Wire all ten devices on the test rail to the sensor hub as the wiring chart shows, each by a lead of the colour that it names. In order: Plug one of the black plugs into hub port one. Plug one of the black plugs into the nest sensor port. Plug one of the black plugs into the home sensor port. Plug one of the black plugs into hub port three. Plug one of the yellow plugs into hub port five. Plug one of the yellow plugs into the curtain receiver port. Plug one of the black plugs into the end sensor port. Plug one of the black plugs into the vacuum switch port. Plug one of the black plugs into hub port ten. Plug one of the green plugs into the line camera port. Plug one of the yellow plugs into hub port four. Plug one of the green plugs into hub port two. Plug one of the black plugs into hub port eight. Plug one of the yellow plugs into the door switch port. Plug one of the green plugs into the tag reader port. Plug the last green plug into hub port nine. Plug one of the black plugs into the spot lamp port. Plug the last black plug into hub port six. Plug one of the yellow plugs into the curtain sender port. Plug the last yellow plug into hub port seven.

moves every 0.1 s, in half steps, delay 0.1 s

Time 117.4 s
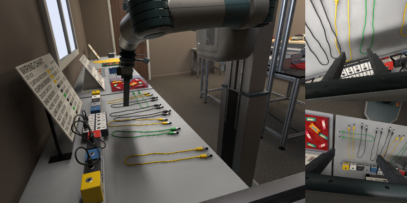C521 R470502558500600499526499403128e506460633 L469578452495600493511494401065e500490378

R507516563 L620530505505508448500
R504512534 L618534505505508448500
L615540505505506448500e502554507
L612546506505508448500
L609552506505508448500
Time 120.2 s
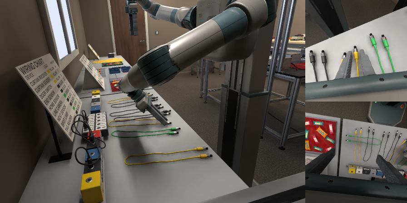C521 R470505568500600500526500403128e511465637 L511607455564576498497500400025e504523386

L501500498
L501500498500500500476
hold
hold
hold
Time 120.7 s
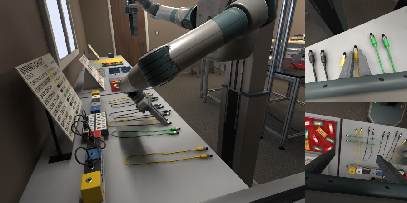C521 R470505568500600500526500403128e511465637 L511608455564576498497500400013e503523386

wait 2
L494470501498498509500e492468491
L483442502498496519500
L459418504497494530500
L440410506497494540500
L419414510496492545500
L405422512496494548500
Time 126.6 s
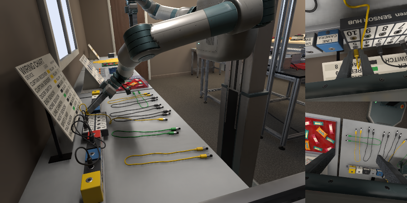C521 R470505568500600500526500403128e511465637 L417586464430569482526501403021e492502402

L612426447506500476500e520430412
L616440428506500476500e530440402
L619456415504500475500e540448392
L619466405504500475500e549456391
L617474401504500475500e556458389
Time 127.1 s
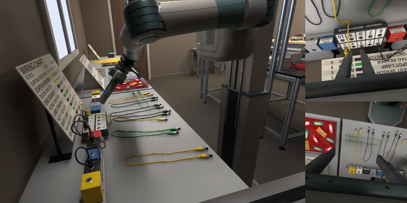C521 R471504568500600500526500403128e511465637 L439573452442580486525501403024e499490381

Re495502496 L615480397507498475500e567464387
L615486394507498475500e577468385
L613490393507498475500e585476386
L614494391504500475500e590476393
L614496391504500475500e600480393
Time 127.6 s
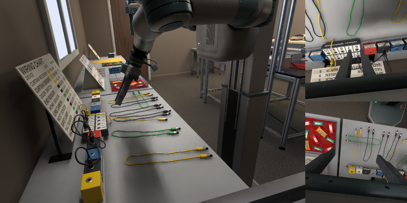C521 R471504568500600500526500403128e511465637 L462570431456589489526501403024e515483358

L612496392504500475500e608480396
L610500390506500476500e617484404
L610502390506500476500e625484407
L608504389506500476500
L608504389507500475500
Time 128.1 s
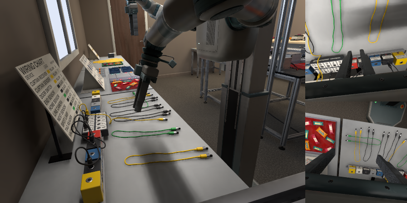C521 R471505568500600500526500403128e511465637 L485570409471595493526501403024e540480338

L607508388504500475500
L607510388504500475500
L606510390506500476500
L606510390506498476500
L604512391506498476500
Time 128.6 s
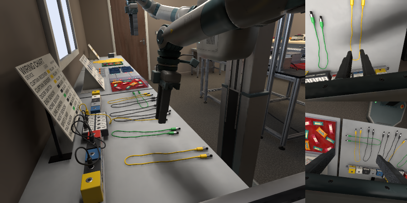C521 R471504568500600500526500403128e511465637 L506571387487599497525501403024e571481325

L603514390504500475500
L603518390504500475500
L601520389506500476500
L598522393506500476500
L591524399506500476500
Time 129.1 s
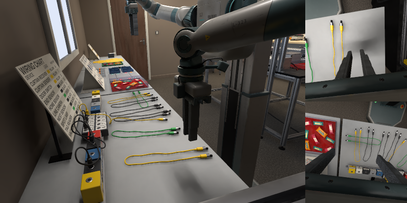C521 R471504568500600500526500403128e511465637 L528575364504600502526501403024e599485323

L578524416503500480500
L557526436501500483500
L538520461
L520512480501500493500
L508504493500500497500
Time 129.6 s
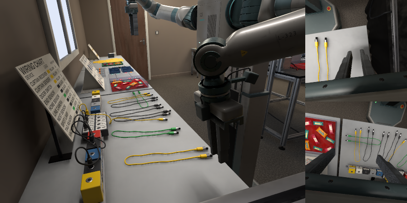C521 R471504568500600500526500403128e511464637 L541580349516599505526501403024e608487324

hold
hold
hold
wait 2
L502498504
hold
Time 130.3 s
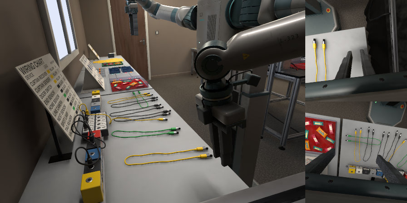C521 R471504568500600500526500403128e511464637 L541580349517599505526500403024e608487324

hold
hold
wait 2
R501500498498502499500
R502504494497504498500
R504510488494506498500
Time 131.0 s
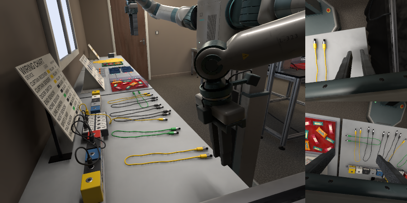C521 R471505567501600499525499403128e511465637 L541580349516599505526500403024e608487324

R505516481492510497500
R505520474491514495500
R507526465488518493500
R509530459483522492500
R511534453480526490500
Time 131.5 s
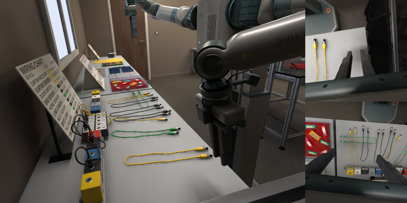C521 R471509561504600492514492401128e510466637 L541580349516599505526500403024e608487324

R513536447478530486500
R514540440478534483500 L502498501
R515540435475538480500
R517542429474542478500
R519542426472546474500
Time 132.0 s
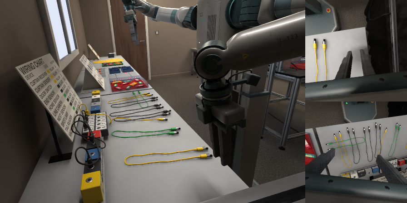C521 R474518549512596475488476404128e509470637 L541580349516599505526500403024e608487324

R520540422472552468500
R520540419470556464500e500518500
R519538416471562460500
R516534417471566455500
R515530415472570448500
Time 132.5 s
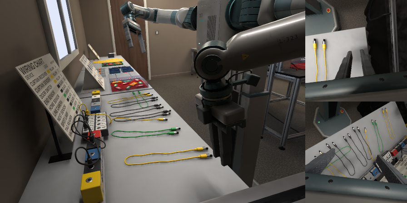C521 R478526532521584450444468423128e509474638 L541580349517599505526500403024e608488324

R511530417473574444500
R504530422472576438500
R498528428473580434500
R493528434475582428500
R484530442474586422500
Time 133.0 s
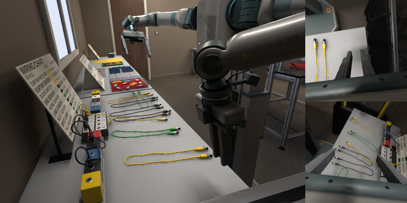C521 R479533516520563425405494470128e509480638 L541580349516599505526500403024e608488324

R475532450475588418500
R465540463476590413500
R460546477479592410500
R453554492478594407500
R440552506474598406500
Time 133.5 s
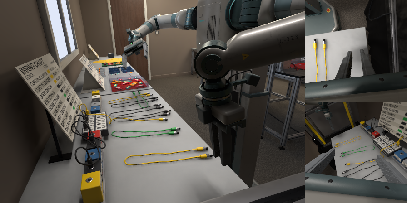C521 R472541508499544410419553527128e511486640 L541580349516599505526500403024e608488324

R416546526470602408500
R395540550467606412500
R383546576469610416500
R385562603472612418500e521512509
R399584627477612419500e521514509
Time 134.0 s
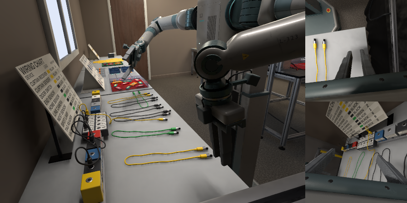C521 R451551517458539418498590543128e515489642 L541580349516599505526500403024e608488324

R419604644482612423500
R435608642485606425500
R449600625487598432500
R458588604489590436500
R470580588491584440500
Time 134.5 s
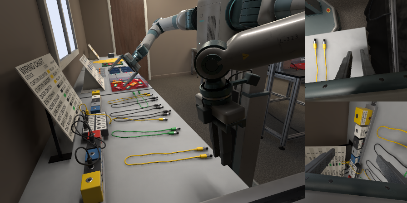C521 R436572544436560453565575508128e515491642 L541580349516599505526500403024e608488324

R486574577492580441500e456506476
R503572571494576442500
R523568566496574444500
R538564559500570444500
R554558552502568446500
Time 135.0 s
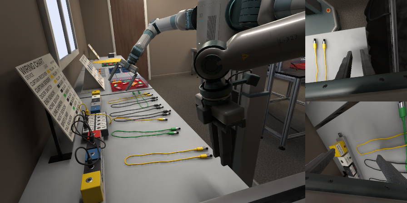C521 R437587558449584483582543463128e507492637 L541580349516599505526500403024e608488324

R564550542504564445500
R574542535506560446500e462512473
R580532527508556448500
R587522522509552449500
R587512514510546452500
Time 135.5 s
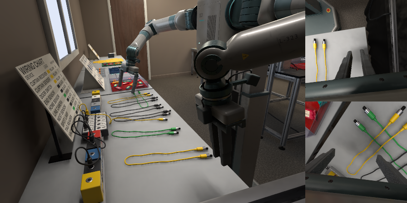C521 R451596566480598502570516430128e500494633 L541580349516599505526500403024e608488324

R588504510511542453500
R586496503511538456500
R586488500511536456500
R581482497512532459500
R575478495512528461500e474510478
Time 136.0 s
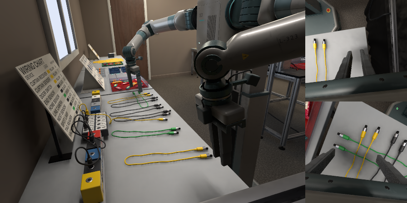C521 R469595567514598511550503414128e495495628 L541580349516599505526500403024e608488324

R570474494513524464500e477512480
R565472492511522466500
R559470492510518467500
R551470494509516472500
R543472493508512476500
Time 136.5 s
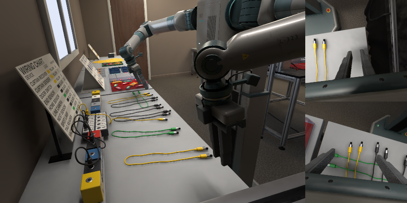C521 R481590565538591515536500407128e492496625 L541580349516599505526500403024e608488324

R538474494507510478500
R532478494506508482500
R526482495504506485500
R520486497503504490500
R514490498503504492500
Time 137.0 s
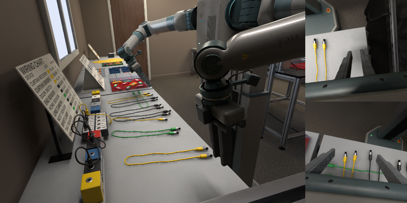C521 R487585564550585516531500405128e490496623 L541580349516599505526500403024e608488324

hold
R504496501
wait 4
R500500503
hold
R502500504
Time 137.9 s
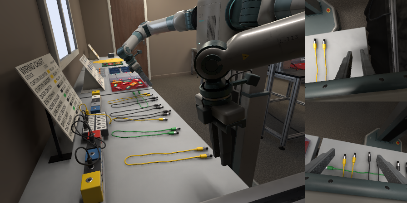C521 R488585564552584517530500405128e489496623 L541580349516599505526500403024e608488324

hold
hold
hold
R502538501501500493460
R502572501503500487460
R502588501505500481460
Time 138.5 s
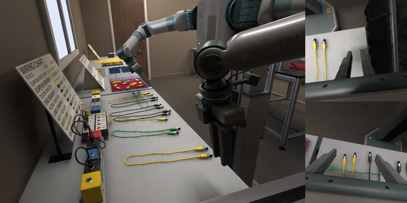C521 R488590564555582517530500405089e488499621 L541580349516599505526500403024e608488324

R502574501503500482475
R502546501504500488500
R503522502
hold
hold
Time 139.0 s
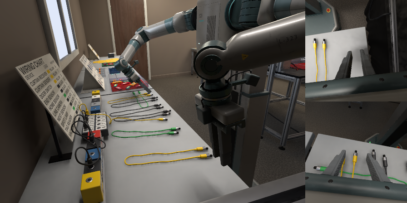C521 R488599564562576519530500405064e484505615 L541580349516599505526500403024e608488324

hold
hold
hold
hold
R502516501499500502461
R503534502
